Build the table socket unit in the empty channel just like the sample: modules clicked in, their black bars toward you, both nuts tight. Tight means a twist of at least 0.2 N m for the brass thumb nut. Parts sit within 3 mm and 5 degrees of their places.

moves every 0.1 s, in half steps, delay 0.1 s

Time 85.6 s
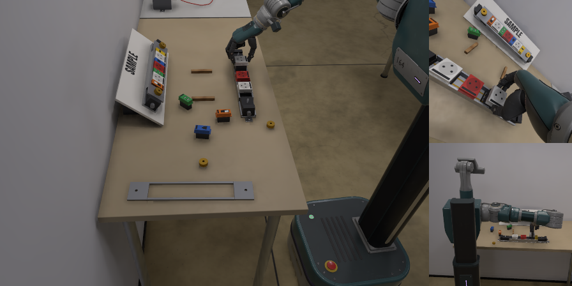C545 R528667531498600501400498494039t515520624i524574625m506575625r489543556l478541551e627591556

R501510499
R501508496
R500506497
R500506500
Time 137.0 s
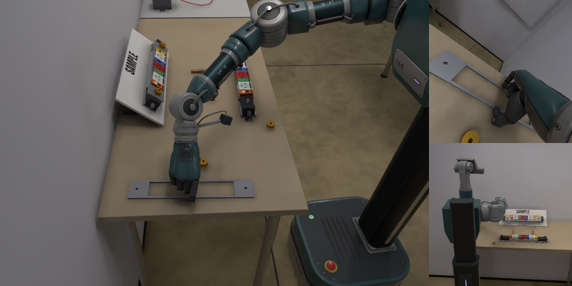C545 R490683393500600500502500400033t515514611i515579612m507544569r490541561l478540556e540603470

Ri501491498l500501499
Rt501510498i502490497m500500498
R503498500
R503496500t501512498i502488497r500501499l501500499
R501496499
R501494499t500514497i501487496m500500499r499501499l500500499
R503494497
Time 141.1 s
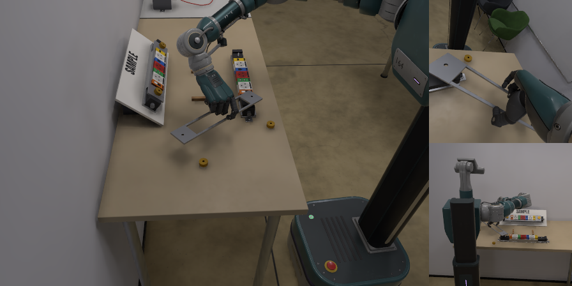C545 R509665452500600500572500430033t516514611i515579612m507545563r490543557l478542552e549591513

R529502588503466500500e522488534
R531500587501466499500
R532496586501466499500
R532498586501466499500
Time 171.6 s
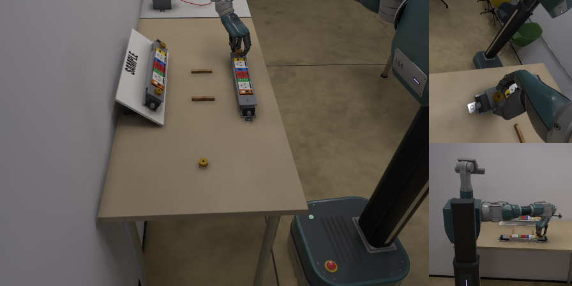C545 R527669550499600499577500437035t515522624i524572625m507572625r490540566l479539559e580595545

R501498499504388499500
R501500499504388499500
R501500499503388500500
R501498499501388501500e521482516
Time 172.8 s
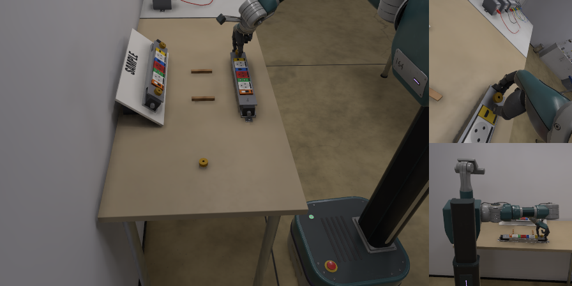C545 R527669550501600500477500597035t515522624i524572625m507572625r490540566l479539559e602589554

R503498500499390501500
R503498500499390501500e582492504
R501498501499402501500
R501498501499418504500
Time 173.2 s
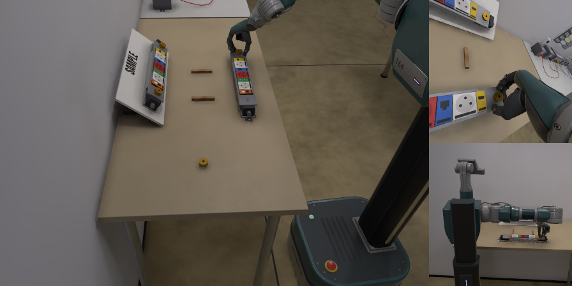C545 R527669550502600500413501550035t515522624i524572625m507572625r490540566l479539559e621587557

R500500503499440504500
R500500503500462503500
R500500500499482501500
hold
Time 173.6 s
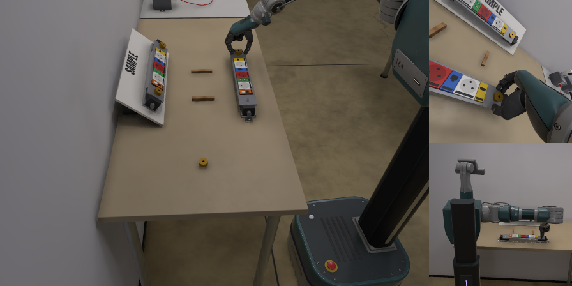C545 R527670550500600501401500512035t515522624i524572625m507572625r490540566l479539559e626585557

hold
hold
R501498499500504500500t500505500i500496500m500495500
R500498500500508500500t500510500i500490500m500490500
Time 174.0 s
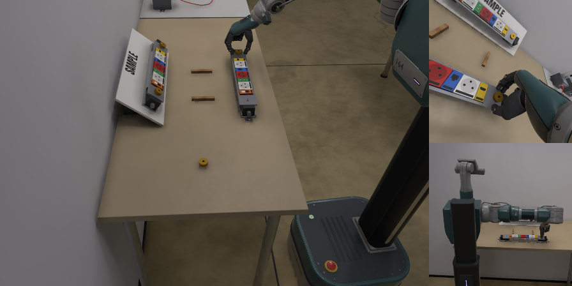C545 R527670550500600500401500512035t515522624i524572625m507572625r490540566l479539559e626585557

R501498499500514500500t500511500i500489500m500488500
R503500497500524500500t500506500i500494500m500496500
R503500497500544500500t501507498i499498499m499499499r500500499l500500499
R501500496501564499500t502518493i498493497m499494496r500500497l500500498
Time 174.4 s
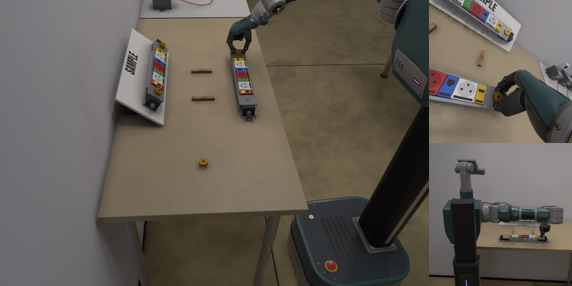C545 R527669550500600500404500526019t515529625i525564626m507563626r490540566l479539559e626585557

R501500496501580499500t504528488i497487495m499488494l501500497
R499500496500592500500t505526489i497486495r500500497
R497498497501598501500t506527489i497484494m500487494r500500497l501501497
R497498497500600500500m500488495
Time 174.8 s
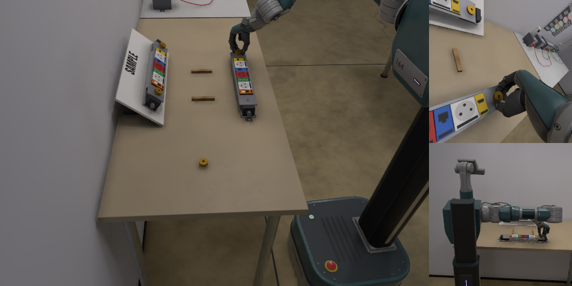C545 R527670550500600499436500577016t513532623i523564625m506562624r490540562l479539556e618587557

R499498499500598500500i498484495r500500497l500500498
R497498500501598499500l500500498e411510480
R497498500501598499500t506528488i498485495r500501497l500500498
R497500500501600499500e417504471
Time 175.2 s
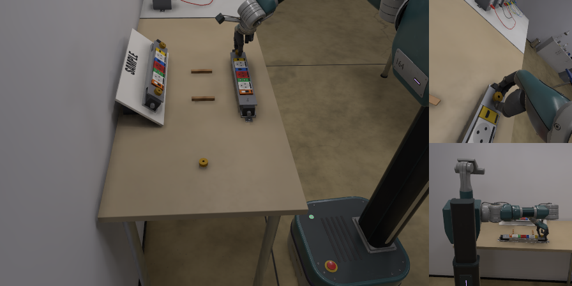C545 R527670550499600500504500600016t513531624i523563625m506561624r491540559l479540553e601590554

R497500500499600499500t508529488l500501498
R499498501499598499500r499501499
R499498501500598500500
R499500501500598500500
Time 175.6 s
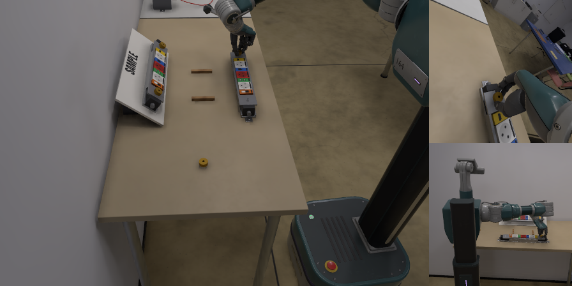C545 R527670550500600500569500572015t512532624i523563625m506561624r490542557l479541551e586591548

R499500501499600501500t509529488r500501499l500501500
R499500501499600501500
R500500503500598500500
R500500503499598501500
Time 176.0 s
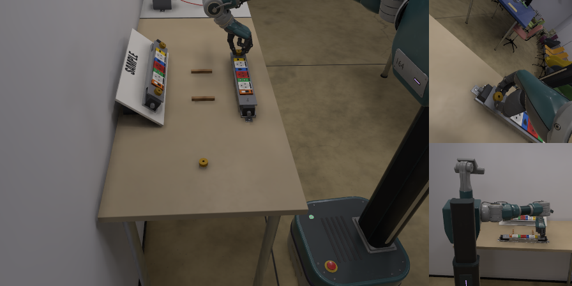C545 R527670550500600500600499507015t512532623i523563625m506561624r490542556l478542551e578595543

R501500501499600501500
R503500503500600503500
R503500503500598503500t509528488i498484494e520502515
R504500504499598501500
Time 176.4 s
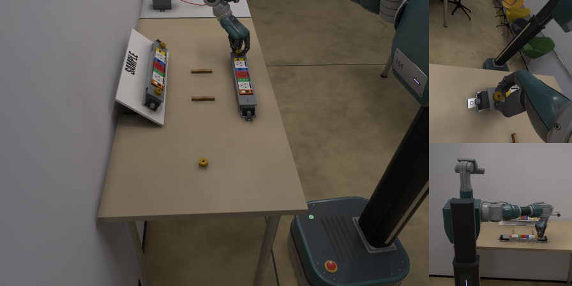C545 R527670550501600501579500439015t514532624i523564625m506561624r490542556l478542551e578597543

R506500503499600501500
R506500503500600503500
R507500502500600503500
R507500502499600501500
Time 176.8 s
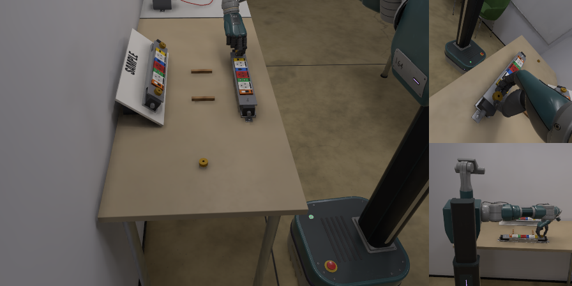C545 R527670550501600500519500402015t515532624i524564625m506561624r490542556l478542551e589595549

R507500502499600501500
R507500499501600501500
R507500499501600501500
R507500499499598501500
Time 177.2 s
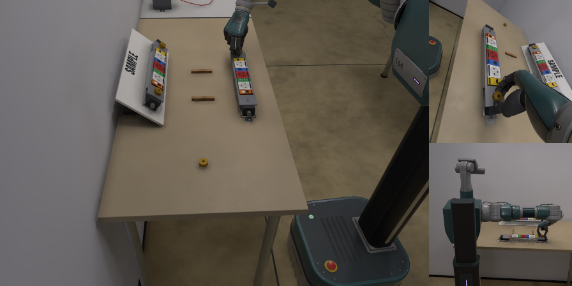C545 R527670550501600501448501415015t515532624i524564625m506561624r490542556l478542551e607589555

R507500499499588501500e556472507
R506500497501576501500
R504500496501554501500
R503500494499534501500
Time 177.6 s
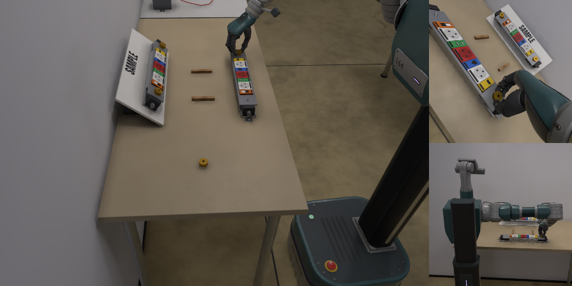C545 R527670550500600500408500460015t516532623i524564625m506561624r490542556l478542551e619582557

R503500494499516501500
hold
hold
R501498496
hold
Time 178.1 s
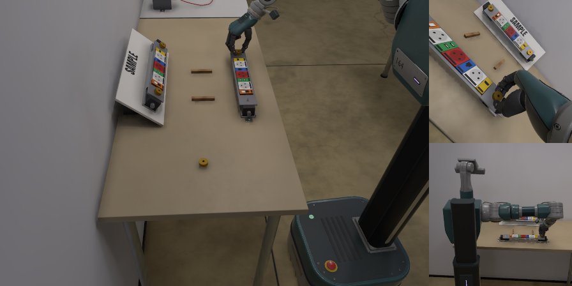C545 R527670550500600499405500470015t516532624i524564625m506561624r490542556l478542551e621580556

R501498496
hold
Rt505524491i497485495m499491497
R503498494500498500500t502510497i499494498m500496499
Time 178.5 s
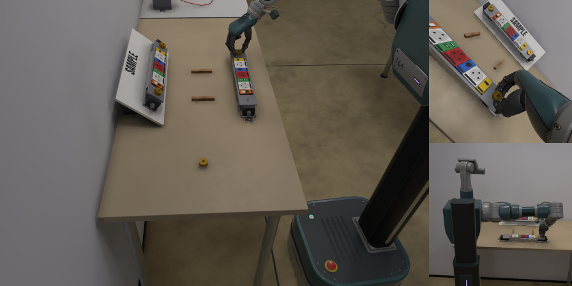C545 R527670551500600499405500470015t516532624i524564625m506561624r490542556l478542551e621580556

R502500493500494500500t500499500i501500500m500501500
R502500493500492500500i501501500
R502500493500492500500t500499500i500502500m500502500
R503498494500486500500t501499500i499502500m500502500
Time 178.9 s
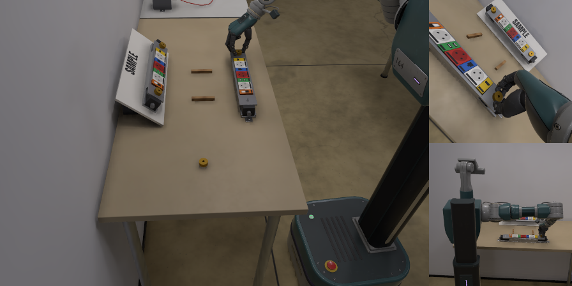C545 R527670550500600499406500466020t515530624i525566625m506562625r490542556l478542551e620581556

R501496496501476501500t501496500i500504500m500504500r500500501
R501496499501454501500t500491500i500506500m501508500r500498503l500498504
R500496500500430500500t499493500i500504500m501509500r500498506l500499503
R499496501500410500500t499496500m500506500r500499504l501498506
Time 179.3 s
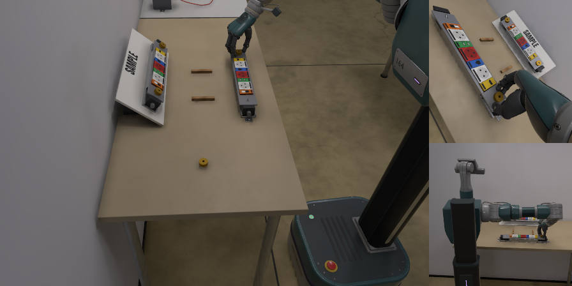C545 R528670550500600500418500442032t516524624i524571625m506569625r490541558l478540553e618583556

R499496499500398500500m500501500
R499496499500390500500r500500502l501499504
R500498497500388500500l500500502
R501498499500390500500r500500502
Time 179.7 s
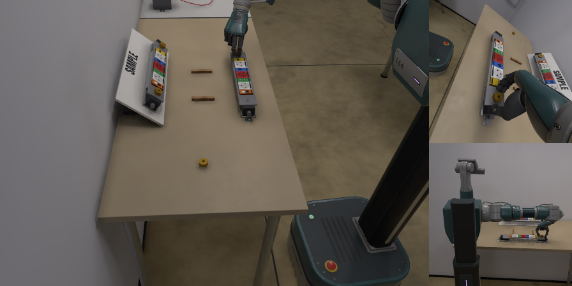C545 R527669550500600500481500402036t515521624i524572625m507572625r490541563l479539558e603590554

R501498499501390499500r500500502l500500501e399530458
R501500499501388499500r500500502
R501498499501388499500r500500502
R504498499504388499500
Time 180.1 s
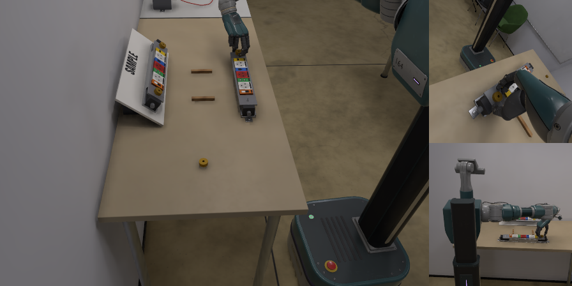C545 R527669550499600499560499420036t515521624i524572625m507572625r490540565l479539560e584597547

R501498499503390500500
R501500499503390500500
R501500499503388500500
R503500497503388500500e507484507
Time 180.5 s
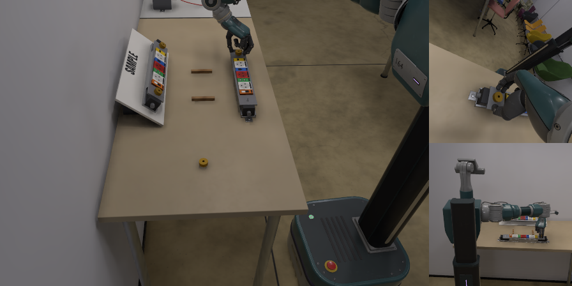C545 R527669550500600499599500489036t515521624i524572625m507572625r490541566l479539560e578597543

R503498497503388500500
R501498499501390501500
R501500499500390500500
R503500497501390499500
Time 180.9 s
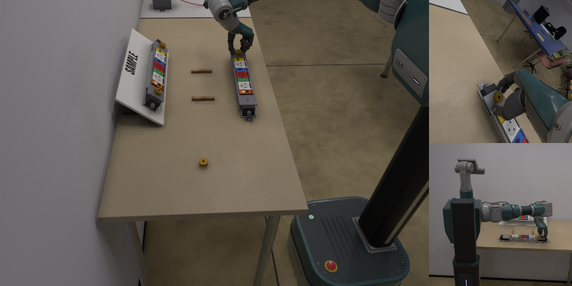C545 R527669550500600500575501566036t515521624i524572625m507572625r490541566l479539560e583593546

R503500497500390500500
R503498497500390500500
R504500499500390500500
R504500499499390501500
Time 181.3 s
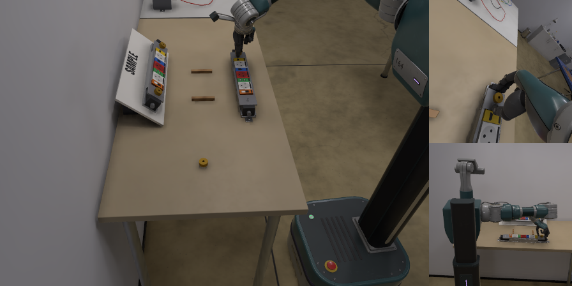C545 R527669550501600500501500600036t515521624i524572625m507572625r490541566l479539560e596591552

R504500499499390501500
R503498497500390503500
R501498499499390501500e583484509
R503498500499400501500
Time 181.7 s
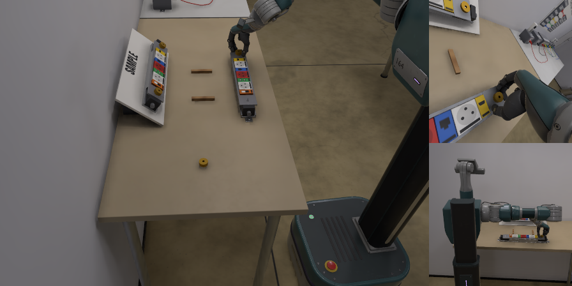C545 R527670549501600500427501569036t515521624i524572625m507572625r490541566l479539560e615587556

R503498503497414503500
R503500503499436501500
R499500504500458503500
R499500501499478501500
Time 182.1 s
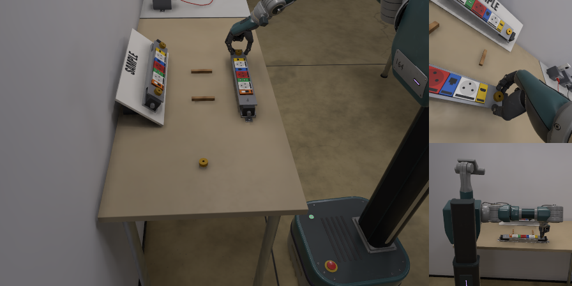C545 R527670550501600501402501518036t515521624i524572625m507572625r490541566l479539560e624584557

R500498500499492501500
hold
hold
R501498499500504500500i500499500
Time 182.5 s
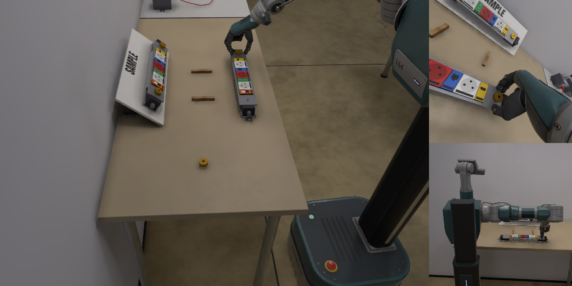C545 R527670550500600500401500511036t515521624i524572625m507572625r490541566l479539560e625583557

R503498497500508500500t500506500i500494500m500494500
R501498496500514500500t500511500i500488500m500489500
R501498496500524500500t500511500i500488500m500489500
R501500496500544500500t500510500i500495500
